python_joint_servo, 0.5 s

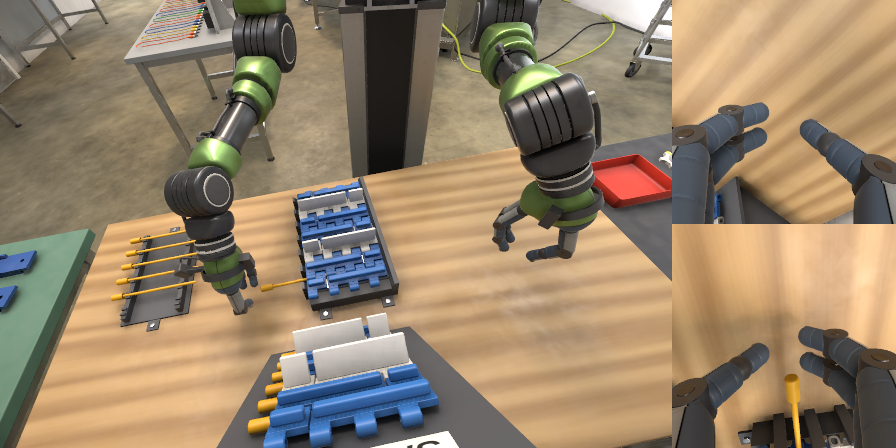R joints 2 8 75 16 -51 151, 555 -221 40, -8 -3 -100, -93 -35 9, 23, tips 0 -21 145, 12 20 147, -12 20 146. L joints 0 -7 105 -30 -81 -119, 444 265 122, -4 -8 -100, 49 87 -9, 25, tips 0 22 145, 12 -20 146, -12 -21 147. Torso joints 793. Base. Camera 791 58 576, -61 -20 -77, -19 98 -10
right.servo_j([0.042, 0.142, 1.306, 0.288, -0.895, 2.628])
right.gripper.move(0.023)
right.move_thumb(0.000, -0.021, 0.145)
right.move_index(0.012, 0.020, 0.147)
right.move_middle(-0.012, 0.020, 0.146)
left.servo_j([0.001, -0.121, 1.838, -0.530, -1.408, -2.081])
left.gripper.move(0.025)
left.move_thumb(0.000, 0.022, 0.145)
left.move_index(0.012, -0.020, 0.146)
left.move_middle(-0.012, -0.021, 0.147)
torso.move(0.793)
base.move(0.000, 0.000, 0.000)

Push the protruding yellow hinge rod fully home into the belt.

right.servo_j([-0.004, 0.167, 1.275, 0.256, -0.875, 2.682])
right.move_middle(-0.012, 0.019, 0.146)
left.servo_j([0.001, -0.122, 1.839, -0.531, -1.408, -2.081])
